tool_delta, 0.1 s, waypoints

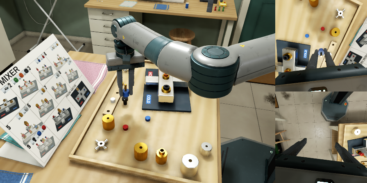R 380 423 1232, 0 100 0, -42 0 -91, 128. L -47 579 721, -2 100 0, -97 -2 -24, 26. Base. Camera 687, 0 63 78, 100 0 0

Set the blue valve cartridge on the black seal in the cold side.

R499499501 L494367469502501500494 B500500500
